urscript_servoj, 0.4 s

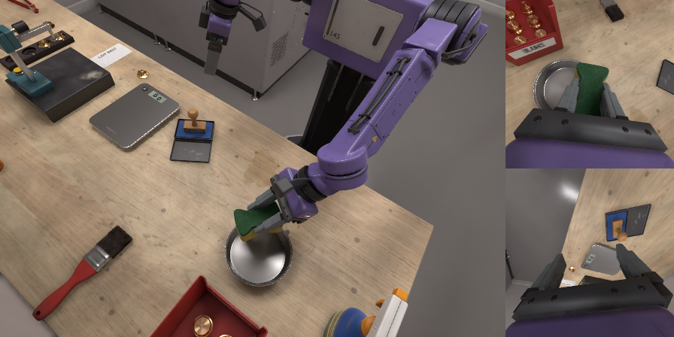R joints 168 1 7 105 1 -68 90, 496 -246 195, 14 -20 -97, 83 56 0, 94. L joints 123 -10 -4 57 61 -43 130, 750 93 106, 51 -41 -75, -61 -79 1, 40. Torso joints 730. Camera 959 185 647, -47 -27 -84, -59 81 7
servoj([2.9324, 0.0113, 0.1258, 1.8362, 0.0200, -1.1806, 1.5653]) # right
rq_move(0) # right
servoj([2.1409, -0.1831, -0.0726, 0.9970, 1.0567, -0.7570, 2.2733]) # left
rq_move(145) # left
set_torso([0.730])

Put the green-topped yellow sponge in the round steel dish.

servoj([2.0304, -0.2327, -0.2331, 0.8516, 1.0134, -0.6879, 2.5645]) # left
rq_move(151) # left
